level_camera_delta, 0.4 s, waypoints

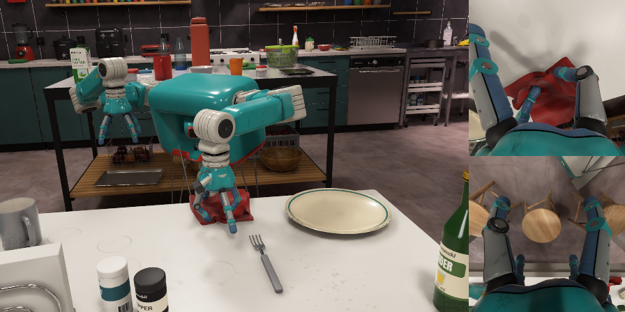R -375 324 1243, 0 100 0, 78 0 -62, 126, tips 0 -73 123, 72 0 123, 0 72 123, -72 0 123. L -50 414 835, 0 100 1, -93 0 -38, 35, tips 0 24 122, 95 0 109, 0 -24 122, -94 0 110. Camera 426, -1 31 95, 100 3 0

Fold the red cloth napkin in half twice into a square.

R500500499500500500500 L504506473500500499504t500503501i500500500m500499501r500500500
